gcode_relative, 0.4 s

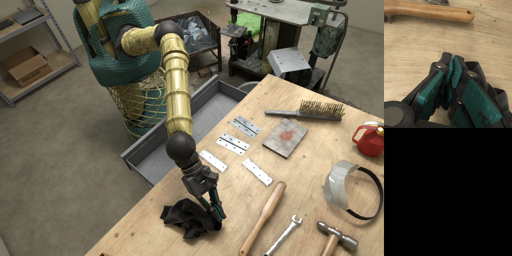R 462 -1223 943, 35 -61 -71, -83 -55 6, 2. Camera 469 -1481 1673, -7 63 -77, 99 -4 -13

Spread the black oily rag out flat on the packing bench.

G91 G1 X32.4 Y-1.3 Z37.2 A2.7 B2.8 C-7.4 S0.0
